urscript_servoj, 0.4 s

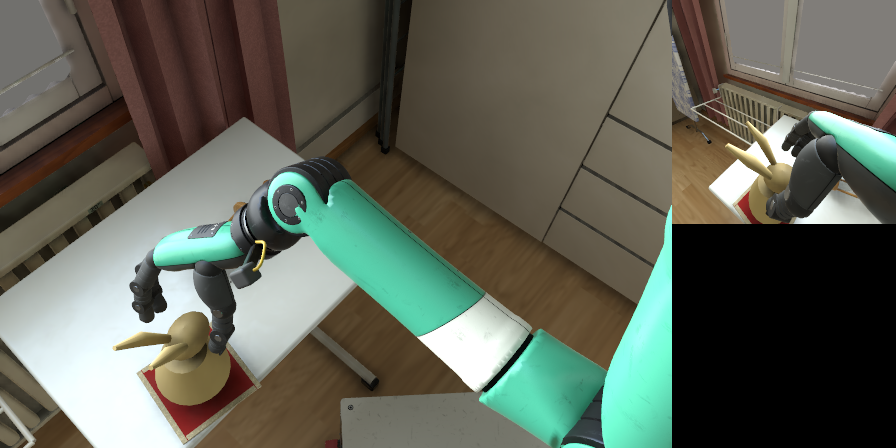R joints 45 -17 114 32 -67 -10, 452 -164 814, 22 37 -90, 86 -51 0, 80, tips 21 7 153, 30 108 155, 5 108 155. Camera 277 177 1525, -3 -56 -83, -100 5 0
servoj([0.7840, -0.2903, 1.9977, 0.5522, -1.1679, -0.1804])
rq_move(84)
set_thumb([0.021, 0.007, 0.153])
set_index([0.030, 0.108, 0.155])
set_middle([0.005, 0.108, 0.155])

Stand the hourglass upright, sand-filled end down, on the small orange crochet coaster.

servoj([0.8108, -0.2395, 2.0625, 0.4101, -1.2385, -0.1854])
rq_move(80)
set_thumb([0.021, 0.006, 0.153])
set_index([0.030, 0.109, 0.155])
set_middle([0.005, 0.109, 0.155])
